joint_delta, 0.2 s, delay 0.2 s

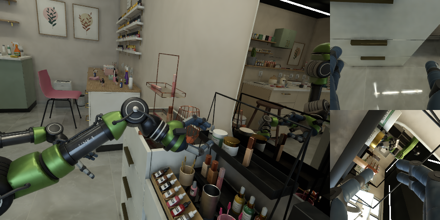R joints -11 30 89 -36 -70 -18, 833 -160 1003, 100 4 -5, 1 70 71, 36, tips 0 -27 145, 12 26 147, -12 26 146. L joints 19 -17 105 58 -73 37, 502 226 674, 76 -5 -65, -8 -100 -2, 126, tips 0 75 145, 12 -74 147, -12 -74 147. Torso joints 495. Camera 503 -580 1231, 38 88 -30, 93 -36 11

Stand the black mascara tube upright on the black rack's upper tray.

R388544511586225826501i500500500m500500500
